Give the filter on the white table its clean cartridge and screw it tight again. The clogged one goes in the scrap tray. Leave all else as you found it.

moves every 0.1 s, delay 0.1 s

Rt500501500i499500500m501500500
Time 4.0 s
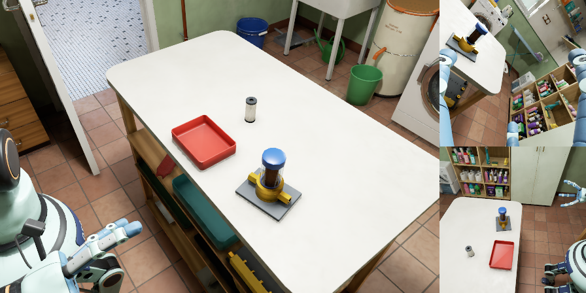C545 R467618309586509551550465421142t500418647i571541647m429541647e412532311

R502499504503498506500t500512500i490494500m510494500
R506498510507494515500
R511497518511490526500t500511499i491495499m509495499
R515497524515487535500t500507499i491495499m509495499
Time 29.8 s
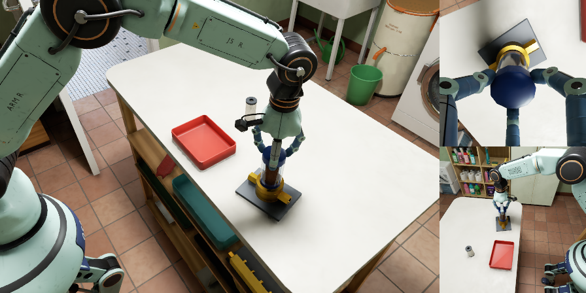C545 R532641383500600500511500599049t500468646i528516646m472517646e452547368

R500496501501440500500
R500496500501441500500
R500497500500444500500
R500499500500464501500
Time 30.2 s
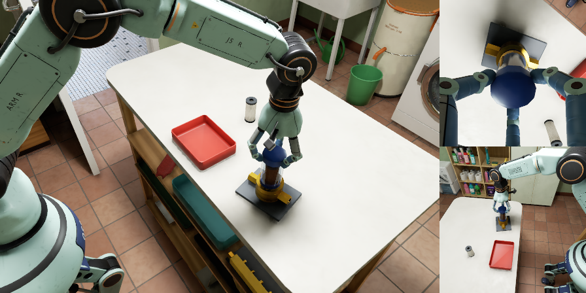C545 R532640383501600500430500571049t500468646i528516646m472517646e451547368

R500501500
hold
hold
R499490500
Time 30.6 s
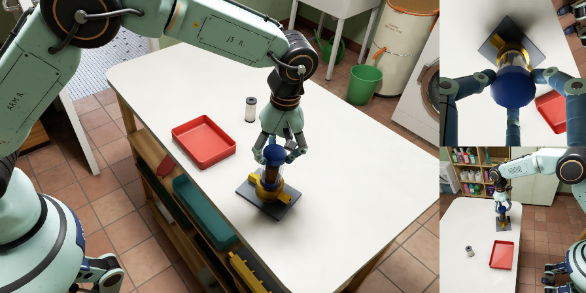C545 R532640383500600500411500546049t500468646i528516646m472517646e452547368

R500478500
R500464500i464479478m534479479
R500455500
R501456497
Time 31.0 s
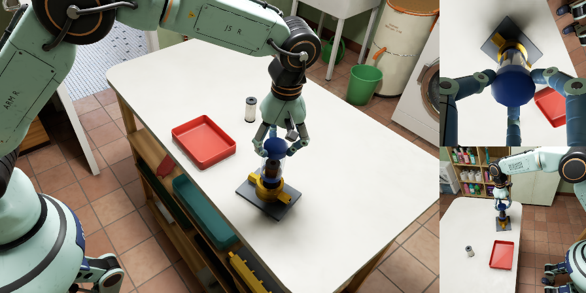C545 R532631383500600500411500546049t500468646i528516646m473517645e449545368

R503463493500502500500
R509475481500506500500
R514488468500510500500
R519500455500513501500
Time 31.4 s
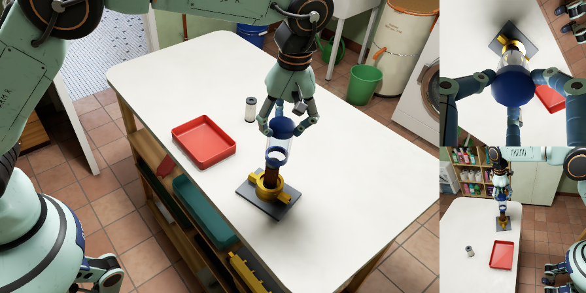C545 R533615379500600500413500550049t500468646i528517646m472517645e448543365

R521508448500515500500
R522517447500516500500
R520524451499515500500
R517536460499512500500
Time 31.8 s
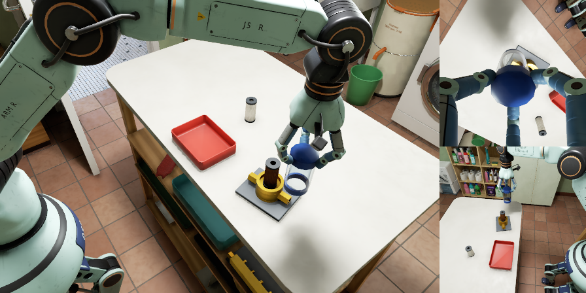C545 R542618358500600501426499567049t500468646i528517646m472517645e456549357

R513546470499509499500
R507553481500506499500
R503552491500503500500
R500543498m533478479
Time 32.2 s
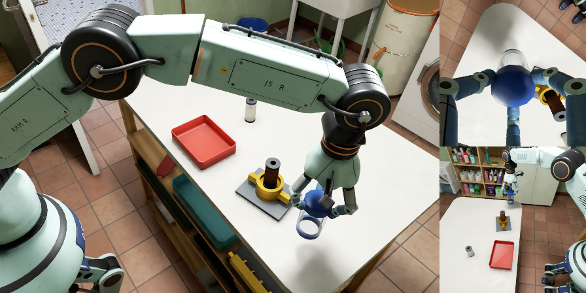C545 R548637344500600500436499577049t500468646i528517646m472517645e463558351

R500531501
R499516501
hold
R500499500
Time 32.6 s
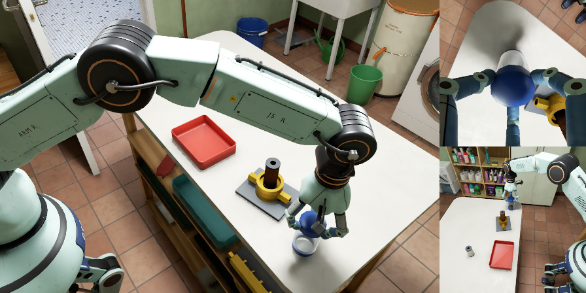C545 R548651344499600500437499578049t500468646i527517646m472517645e466562351

hold
R500500500
R500503500
R500505500500500499500
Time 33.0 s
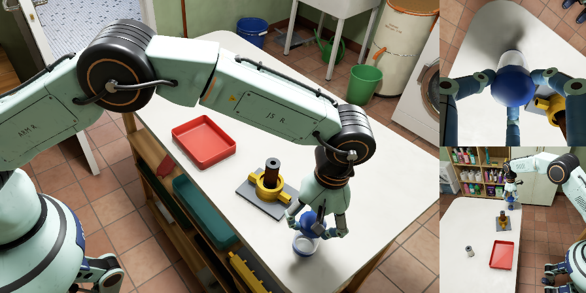C545 R548651344499600500437500578049t500468646i527517646m472517645e466562351

R499506500
R499505500
R500503500
hold
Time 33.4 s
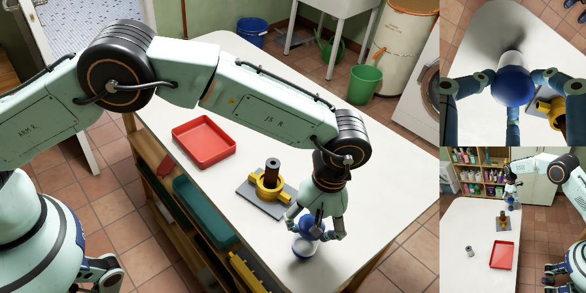C545 R548653344500600500437500578049t500468646i527517646m472517645e466562351

R500500500
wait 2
Rt500516494i481488492m518488492
R500499500t500501500i499500500m501500500
R500498500t500498500i502501500m498501500
R500496500t500496500i503502500m497502500
R500484501t500492500i507504500m493503500
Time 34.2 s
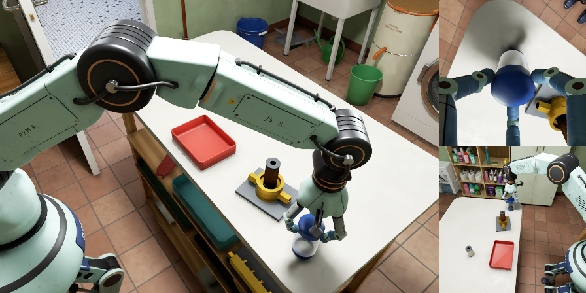C545 R548653344500600500437500578054t500466646i529518646m470518646e466562351

R499472504500500499500t500491500i508504500m493504500
R493466515501499496500t500494500i506502500m495502500
R486468529501499492500
R480475544502498488500m499500501
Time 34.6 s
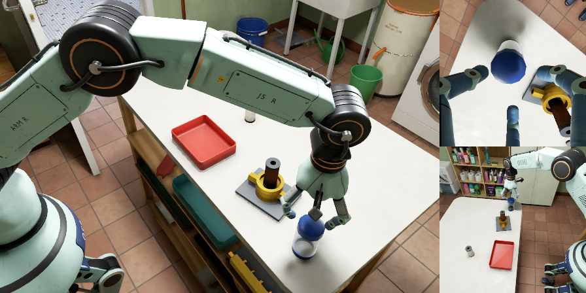C545 R546642348505600501436502577069t500457646i536521646m463521646e462556352

R475483555503498485500
R473491558503498484500
R474497556503498485500
R479502544502498488500
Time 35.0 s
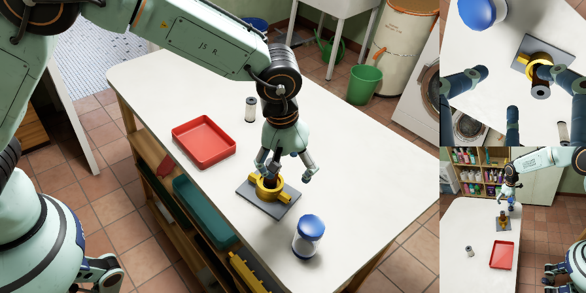C545 R536635372527596505436514576070t500457646i537521646m463521647e443539361

R486504531502498491500
R493504517
hold
hold
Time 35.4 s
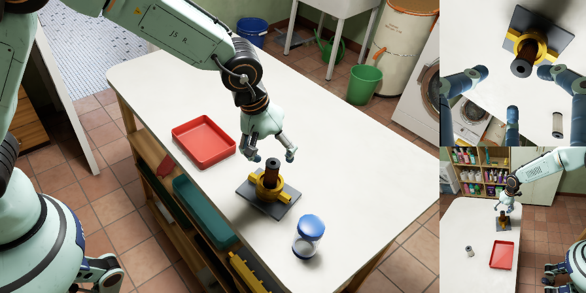C545 R531636383537593508437519575070t500457646i537521646m463521647e435533365

hold
R500507500t500505501i495497501m505497500
R500516500t500511501i490494501m511494500
R500524500t500511500i490494500m511494500
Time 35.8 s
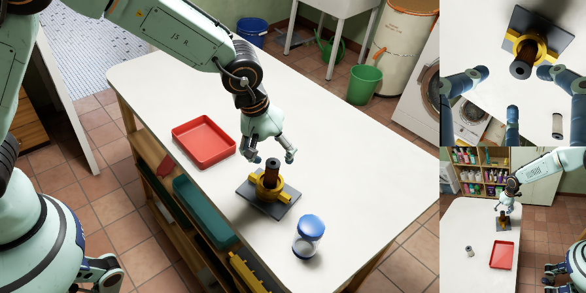C545 R531638383537593508436519575065t500460647i535520647m465520647e435534365

R500527500t500513500i489494500m511494500
R500526500t500513500i489494500m511494500
R500520500t500512500i490494500m510494500
R499513500t500504499i493496498m507496498
